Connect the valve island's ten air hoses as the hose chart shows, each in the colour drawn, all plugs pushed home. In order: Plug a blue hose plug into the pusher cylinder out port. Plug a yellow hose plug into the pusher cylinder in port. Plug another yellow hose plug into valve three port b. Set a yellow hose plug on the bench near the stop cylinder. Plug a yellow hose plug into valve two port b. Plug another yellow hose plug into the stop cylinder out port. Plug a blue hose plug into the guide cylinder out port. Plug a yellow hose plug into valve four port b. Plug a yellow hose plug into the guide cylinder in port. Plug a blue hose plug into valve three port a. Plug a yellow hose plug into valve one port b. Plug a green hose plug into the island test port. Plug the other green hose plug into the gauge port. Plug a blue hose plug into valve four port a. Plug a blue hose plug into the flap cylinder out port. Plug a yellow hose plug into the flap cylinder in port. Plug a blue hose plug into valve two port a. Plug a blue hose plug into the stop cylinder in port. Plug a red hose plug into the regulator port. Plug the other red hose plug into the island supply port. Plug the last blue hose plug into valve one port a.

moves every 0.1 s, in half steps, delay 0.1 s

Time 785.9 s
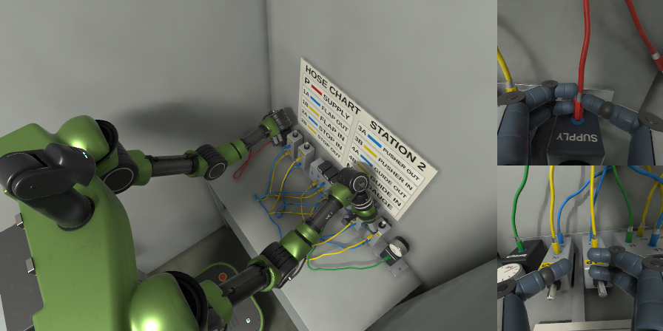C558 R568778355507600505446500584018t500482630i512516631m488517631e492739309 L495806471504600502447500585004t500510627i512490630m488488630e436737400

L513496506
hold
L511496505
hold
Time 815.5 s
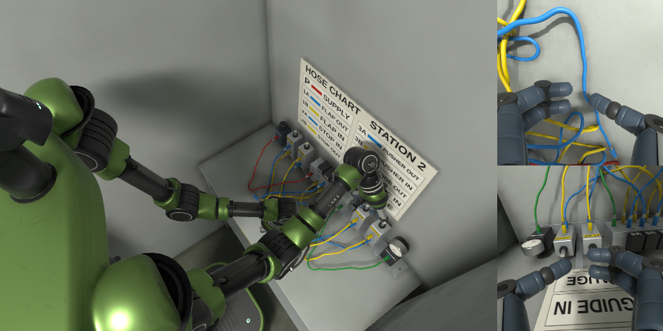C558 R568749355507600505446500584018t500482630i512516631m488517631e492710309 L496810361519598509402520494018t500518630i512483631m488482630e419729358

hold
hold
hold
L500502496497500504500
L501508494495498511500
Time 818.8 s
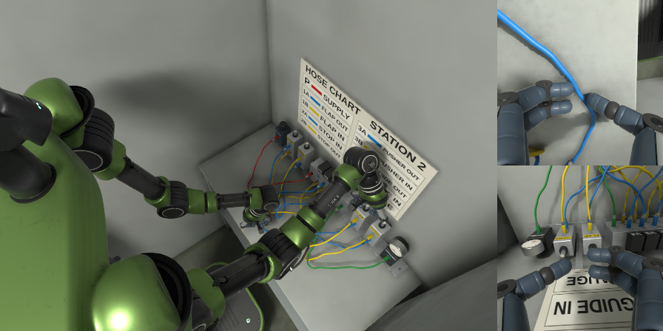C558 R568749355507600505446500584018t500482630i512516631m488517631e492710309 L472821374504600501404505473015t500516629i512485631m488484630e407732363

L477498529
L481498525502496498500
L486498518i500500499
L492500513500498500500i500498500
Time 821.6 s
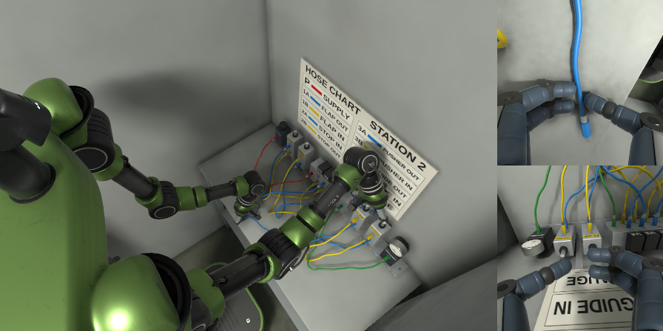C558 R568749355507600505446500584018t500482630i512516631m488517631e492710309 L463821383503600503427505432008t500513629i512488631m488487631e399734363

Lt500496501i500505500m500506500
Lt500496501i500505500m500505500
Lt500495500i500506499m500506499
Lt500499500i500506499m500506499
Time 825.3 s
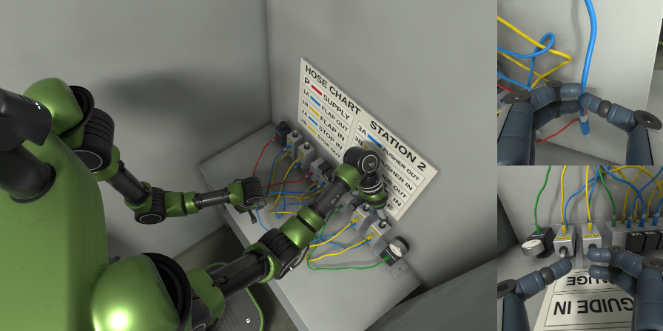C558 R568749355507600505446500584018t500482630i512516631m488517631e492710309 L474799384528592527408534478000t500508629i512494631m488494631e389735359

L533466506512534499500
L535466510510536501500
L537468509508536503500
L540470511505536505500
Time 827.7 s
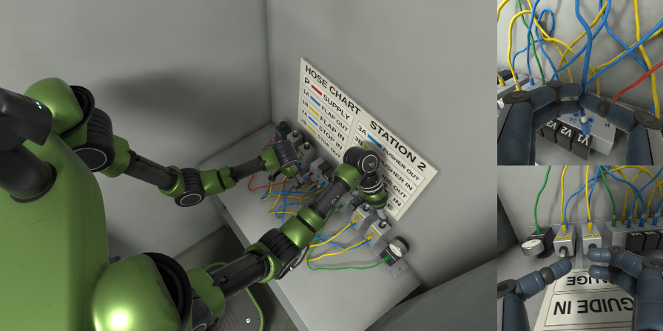C558 R568749355507600505446500584018t500482630i512516631m488517631e492710309 L517783399534590472460541582000t500508629i512494631m488494631e424726372

L519502510499514494500
hold
hold
hold
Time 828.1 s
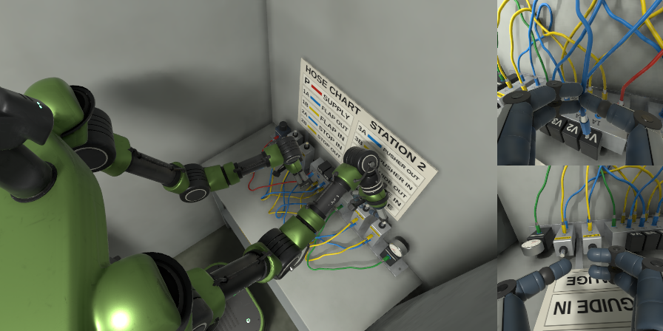C558 R568749355507600505446500584018t500482630i512516631m488517631e492710309 L521784400535588468468543584000t500508629i512494631m488494631e426725373

L498500498
R498508498e502506504 L498508498e506506503
R498524498e502524504 L498524498e506524503
R498544498e502540502 L498542500e506540503
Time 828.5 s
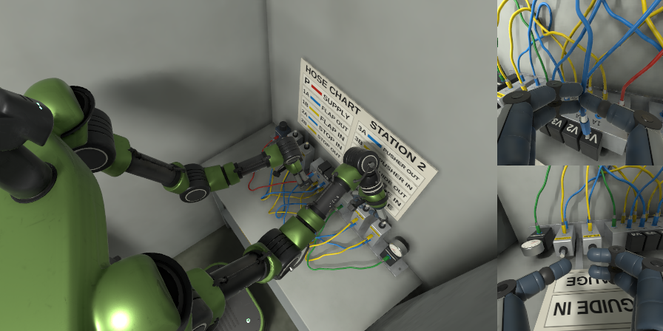C558 R568751355507600505446500584018t500482630i512516631m488517631e492712309 L521786400535588468468543584000t500508629i512494631m488494631e426726373

R498554498e502548502 L500554500e506546503
R498558500e502548502 L500558500e506546503
R498552498e502546502 L498552498e504546501
R498538498e504544503 L498538498e504546501
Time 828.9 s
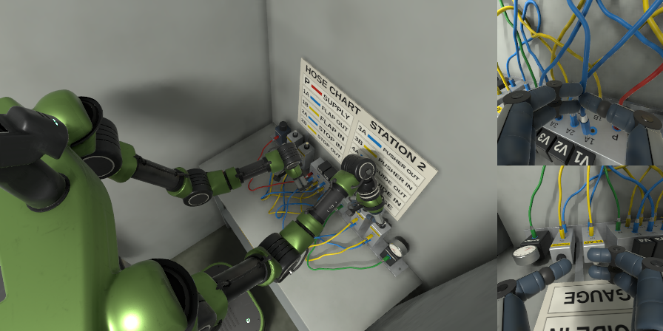C558 R568760355507600505446500584018t500482630i512516631m488517631e492719309 L521795401535588468468543584000t500508629i512494631m488494631e426733373

R498518498e504530503 L498520498e504532501
hold
hold
hold
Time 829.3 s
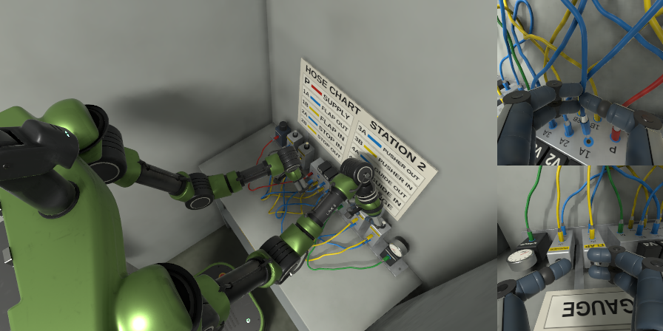C558 R568764355507600505446500584018t500482630i512516631m488517631e492725309 L521799400535588468468543584000t500508629i512494631m488494631e426740373

hold
R498500498 L499504506501508496500
L501506512503514494500
L506506513503514496500
L509502511502508498500
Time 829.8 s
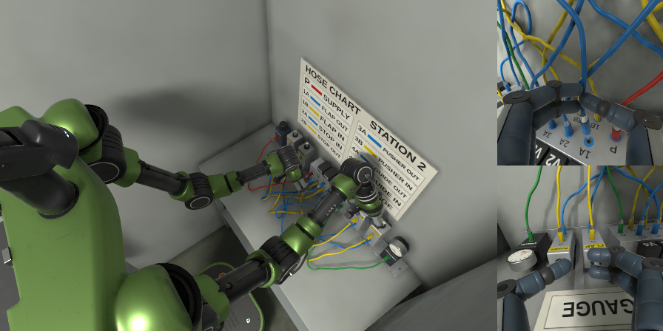C558 R568764355507600505446500584018t500482630i512516631m488517631e492725309 L522800401535588468472543586000t500508629i512494631m488494631e426740373

L511500509
L509500507
L507500505
L506498503
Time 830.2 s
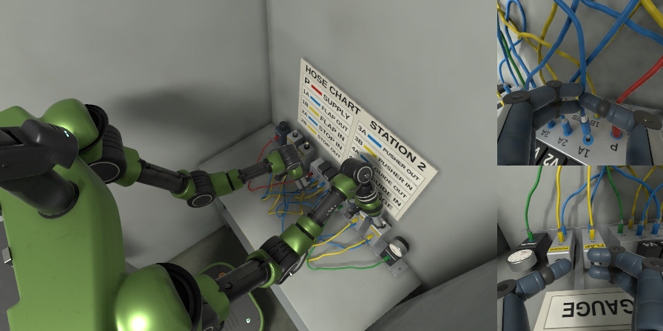C558 R568764355507600505446500584018t500482630i512516631m488517631e492725309 L523800403534588467475543587000t500508629i512494631m488494631e428738375

L506498503
L506498503
L506498503
L506498503
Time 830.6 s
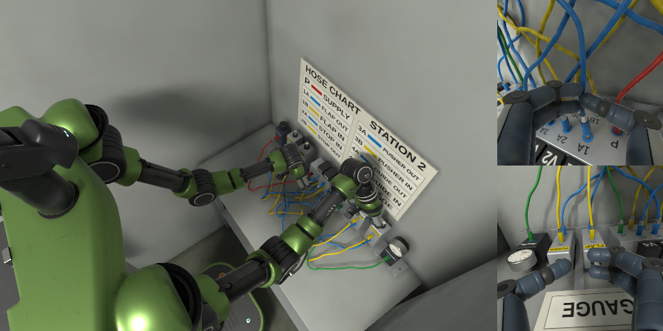C558 R568764355507600505446500584018t500482630i512516631m488517631e492725309 L525800404535588467475543587000t500508629i512494631m488494631e429737375

hold
hold
L502496502
hold
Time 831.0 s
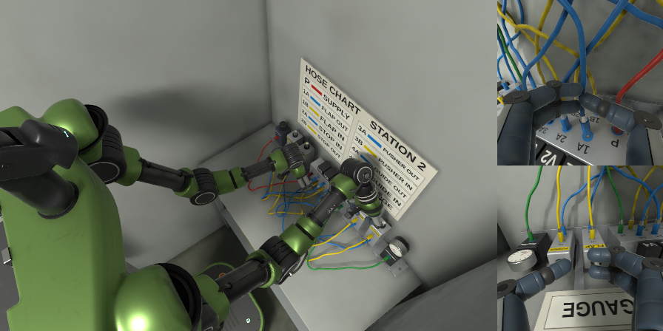C558 R568764355507600505446500584018t500482630i512516631m488517631e492725309 L526800405535588467475543587000t500508629i512494631m488494631e430737376

hold
hold
L502498502
L502498504
hold
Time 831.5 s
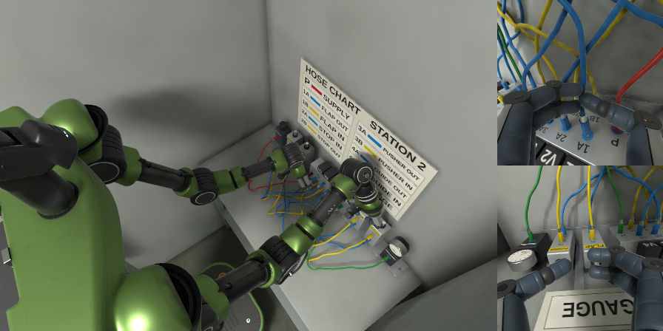C558 R568764355507600505446500584018t500482630i512516631m488517631e492725309 L526800405535588467475542587000t500508629i512494631m488494631e431736376

hold
hold
L502498502500498500500t500494496i500505497m500505497
Lt500497498i500501498m500501498
L506498503498494502500t500504500i500495499m500495500
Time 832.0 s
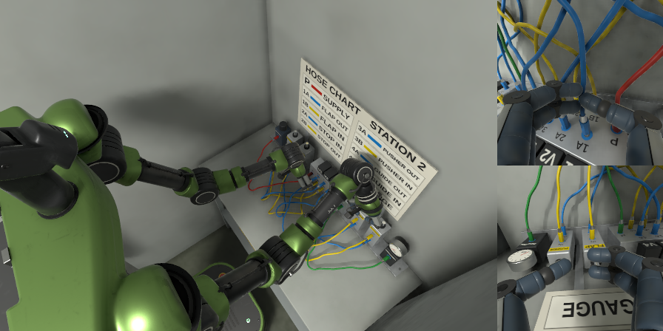C558 R568764355507600505446500584018t500482630i512516631m488517631e492725309 L526800405535588467475543587000t500508629i512494631m488494631e431736376

L509500505499490504500i500496499m500496500
L513500508497484506500t500508500i500492499m500491500
L515500510495480509500t500505500i500495500m500495500
L518500512495478509500t500505500i500495500m500495500
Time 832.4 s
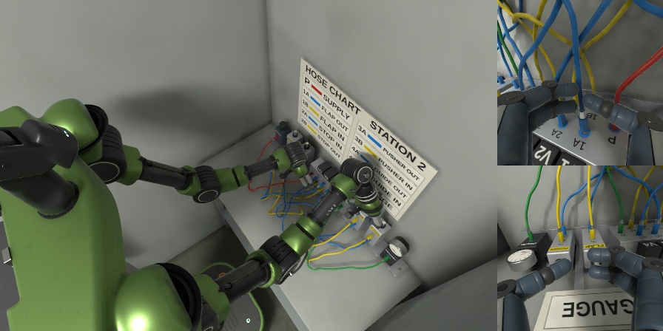C558 R568764355507600505446500584018t500482630i512516631m488517631e492725309 L528800406535588468469543585006t500512629i512489630m488489631e434734377

L518498514497480506500t500502500
L518498512i500499500
L515498510498494502500
L511498507
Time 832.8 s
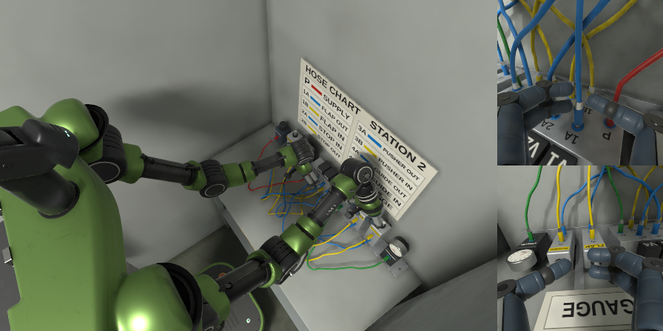C558 R568764355507600505446500584018t500482630i512516631m488517631e492725309 L532801409534589470457543579015t500517629i512484630m488484631e441728380

hold
hold
hold
L500494500497504506500
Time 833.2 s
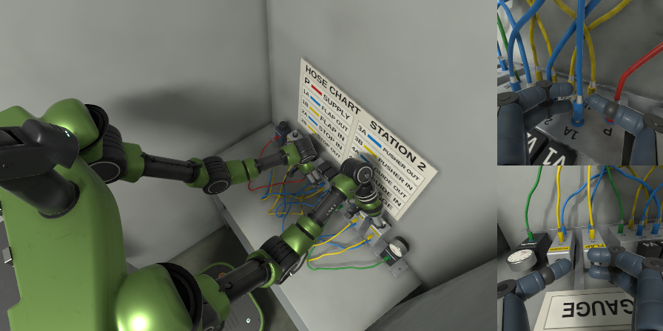C558 R568764355507600505446500584018t500482630i512516631m488517631e492725309 L533801410534589470456544579015t500517629i512484630m488484631e442727381

L500492500493508511500t500496500i500504500m500504500
L502490500493506511500t500495500i500505500m500505500
Li500505500m500505500
Li500505500m500501500
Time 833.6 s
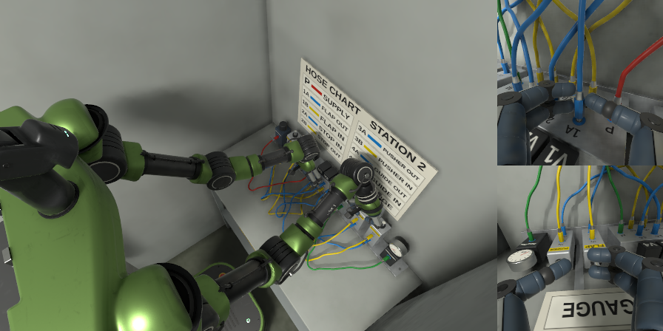C558 R568764355507600505446500584018t500482630i512516631m488517631e492725309 L534800410528590466456544579009t500513629i512488631m488487631e446723383

Lt500497498i500502499m500503498
Lt500490494i500507496m500509496
Lt500484488i500512492m500513492
Lt500482487i500513492m500515491
